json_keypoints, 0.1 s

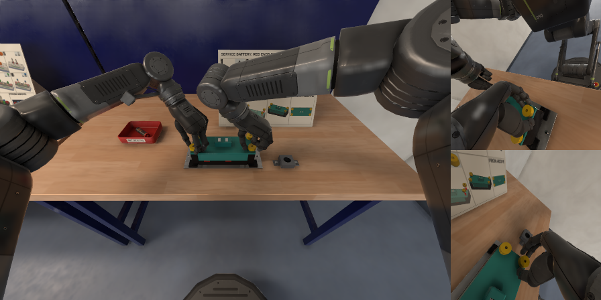R 510 -84 81, 0 0 -100, 4 -100 0, 28, tips 14 24 124, 24 66 125, 7 68 125, -10 43 56, -22 41 52. L 508 103 81, 0 1 -100, 59 81 1, 28, tips 13 -25 124, 25 -67 125, 6 -68 125, -10 -42 56, -22 -42 52. Base. Head 0 36. Camera 168 1 412, 70 0 -71, 0 -100 0
{"right": {"points": [509.4, -84.3, 201.4, 508.6, -60.0, 81.4, 510.5, -108.4, 81.4], "thumb": [14.4, 24.0, 124.3], "index": [24.3, 66.5, 125.3], "middle": [6.6, 68.4, 125.4], "ring": [-10.3, 42.6, 56.2], "little": [-22.2, 40.8, 51.6]}, "left": {"points": [508.2, 101.9, 201.4, 522.2, 122.1, 81.5, 494.1, 83.6, 81.2], "thumb": [12.7, -24.7, 123.9], "index": [24.7, -66.8, 125.4], "middle": [5.9, -67.9, 125.1], "ring": [-10.2, -42.1, 56.2], "little": [-22.1, -41.6, 51.7]}, "base": [0.0, 0.0, 0.000], "head": [0.002, 0.621]}

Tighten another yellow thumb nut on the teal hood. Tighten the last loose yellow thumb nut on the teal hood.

{"right": {"points": [508.5, -83.4, 201.9, 494.3, -59.5, 81.8, 523.0, -108.1, 82.0], "thumb": [14.4, 20.5, 124.2], "index": [24.2, 70.5, 125.3], "middle": [6.6, 71.3, 125.4], "ring": [-10.4, 41.1, 61.2], "little": [-21.6, 39.8, 56.7]}, "left": {"points": [506.6, 102.9, 202.5, 510.5, 130.1, 82.5, 503.3, 75.4, 82.5], "thumb": [14.3, -21.0, 123.9], "index": [23.7, -72.6, 125.0], "middle": [5.9, -71.1, 125.1], "ring": [-10.2, -41.7, 60.7], "little": [-21.6, -39.6, 56.2]}}
